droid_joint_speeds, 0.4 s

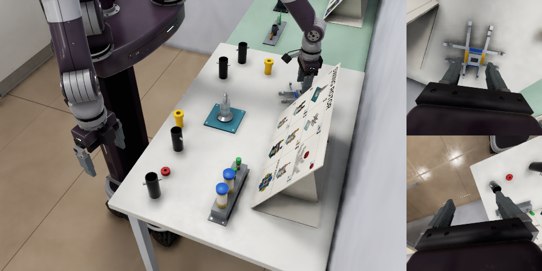R joints 43 11 38 96 0 35 -43, 323 -434 241, 0 0 -100, 0 100 0, 94. L joints 13 71 12 55 0 42 24, 568 304 66, 0 1 -100, -60 80 1, 56. Torso joints 830. Base. Camera 858 -774 920, -39 56 -73, 84 55 -3

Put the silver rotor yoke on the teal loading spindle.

[0.01, 0.01, 0.00, -0.01, 0.00, 0.00, -0.01, 0.00, -0.01, 0.03, 0.00, -0.02, 0.00, -0.01, 0.01, 0.40, 0.000, 0.000, 0.000, 0.000]
